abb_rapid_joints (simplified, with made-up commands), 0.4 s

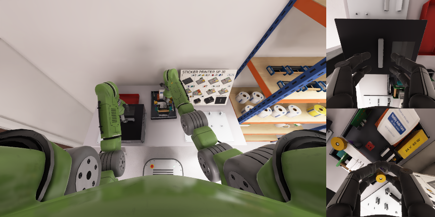R joints -17 17 46 33 141 117 -161, 582 -44 111, 0 0 -100, 75 -66 0, 0, tips 18 -5 145, 18 6 145, -18 18 146, -18 -17 146. L joints 10 -38 82 69 120 148 -70, 413 254 182, 0 0 -100, 100 0 0, 46, tips 18 31 147, 18 -31 146, -18 -31 147, -18 31 146. Torso joints 842. Base. Head 0 60. Camera 102 1 821, 50 0 -87, 0 -100 0
T_ROB_R: MoveAbsJ [-17.1,16.6,46.1,32.8,140.7,117.1,-160.7], v10, fine, tool0;
T_ROB_R: g_MoveTo 0.0;
T_ROB_R: Set_thumb [18.4,-5.2,145.3];
T_ROB_R: Set_index [18.4,5.5,145.2];
T_ROB_R: Set_middle [-18.4,17.6,145.8];
T_ROB_R: Set_ring [-18.4,-17.3,145.6];
T_ROB_L: MoveAbsJ [9.7,-37.8,81.7,69.1,119.6,148.3,-69.9], v10, fine, tool0;
T_ROB_L: g_MoveTo 45.7;
T_ROB_L: Set_thumb [18.5,30.7,146.6];
T_ROB_L: Set_index [18.4,-31.0,146.3];
T_ROB_L: Set_middle [-18.4,-31.0,146.8];
T_ROB_L: Set_ring [-18.4,30.9,146.4];
Set_torso [841.6];
Set_base [0.0,0.0,0.0];
Set_head [0.1,60.0];

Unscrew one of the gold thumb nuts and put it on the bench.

T_ROB_R: MoveAbsJ [-16.8,17.8,44.2,33.4,140.7,117.2,-152.6], v20, fine, tool0;
T_ROB_R: g_MoveTo 29.1;
T_ROB_R: Set_thumb [18.4,-22.3,146.3];
T_ROB_R: Set_index [18.4,22.9,146.5];
T_ROB_R: Set_middle [-18.4,23.4,147.0];
T_ROB_R: Set_ring [-18.4,-23.4,146.5];
T_ROB_L: MoveAbsJ [9.6,-37.6,81.6,68.9,119.7,148.3,-69.9], v10, fine, tool0;
T_ROB_L: g_MoveTo 46.5;
T_ROB_L: Set_thumb [18.5,30.9,146.6];
T_ROB_L: Set_index [18.4,-31.9,146.0];
T_ROB_L: Set_middle [-18.4,-31.7,146.5];
T_ROB_L: Set_ring [-18.4,31.2,146.1];
